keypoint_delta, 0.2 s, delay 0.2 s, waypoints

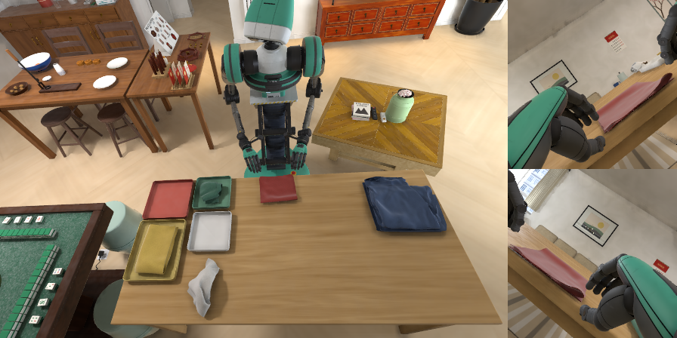R -78 1077 830, 25 67 -70, 22 -74 -63, 24, tips 15 27 124, 21 66 125, 4 67 125, -12 67 122, -27 69 109. L 119 1075 835, -23 67 -71, 20 74 64, 25, tips 15 -27 124, 21 -67 125, 4 -66 125, -12 -67 121, -28 -69 109. Base. Camera 1108, -7 79 61, 100 9 0

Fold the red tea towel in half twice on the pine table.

R499501504500503503502497497t500501500i500500500m500501501r500500500 L501500503500501500500501501t500501500i500500500m500499500r500500500l500501500
